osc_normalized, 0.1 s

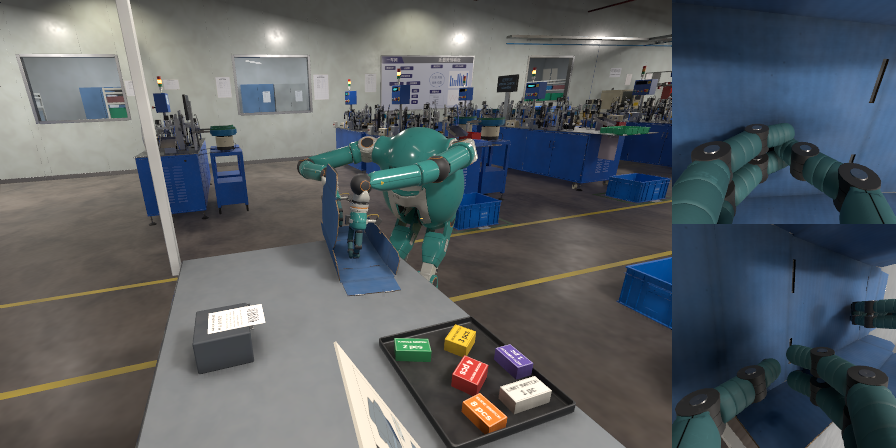R 571 -78 849, 49 52 -70, 43 56 71, 4, tips 0 -11 146, 12 10 147, -12 10 147. L 713 102 817, 18 -1 -98, 67 73 12, 0, tips 0 1 143, 12 0 143, -12 -1 145. Base. Camera 1604 712 1304, -75 -58 -33, -60 80 -3

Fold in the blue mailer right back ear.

[-0.015, -0.086, -0.012, 0.046, -0.020, -0.012, 0.93, 0.000, 0.000, 0.000, 0.000, 0.000, 0.000, 0.000, 0.000, 0.000, 0.000, -0.002, -0.003, 0.000, 0.000, 0.000, 1.00, 0.000, 0.000, 0.000, 0.000, 0.000, 0.000, 0.000, 0.000, 0.000, 0.000, 0.000, 0.000]
